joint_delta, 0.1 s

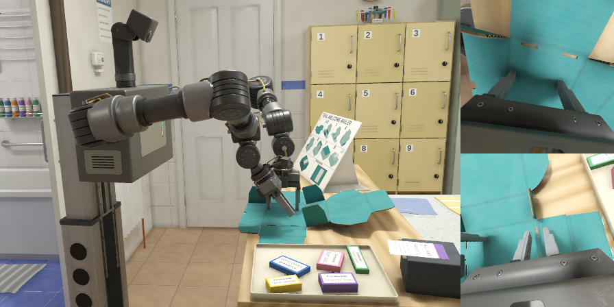R joints 103 5 -118 108 -65 -31 8, 572 -60 54, 59 4 -81, 6 -100 0, 24. L joints 99 8 -116 88 -66 10 81, 540 90 15, 0 0 -100, 100 3 0, 83. Torso joints 754. Base. Camera 644 -1244 472, -20 96 -20, 98 20 -3

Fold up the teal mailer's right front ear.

R538514519496500595479500 L487498494489506492506501 B500500500
